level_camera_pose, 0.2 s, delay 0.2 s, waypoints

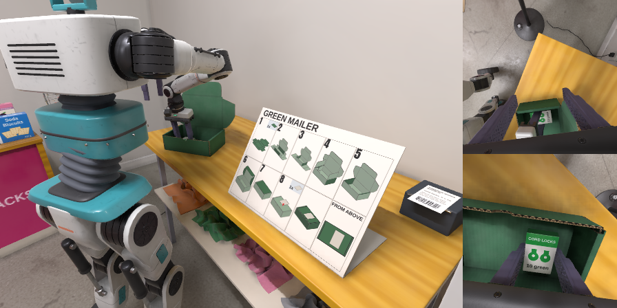R -232 462 1154, 8 98 19, -92 0 39, 56. L -374 259 1238, 0 100 0, 39 0 92, 90. Base. Camera 1264, -1 42 91, 100 3 0
R442615539508598519408500539056 L406565560500600500539500592090 B500500500

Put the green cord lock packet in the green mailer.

R442616539508598519408499540073 L406565560499600500539501592090
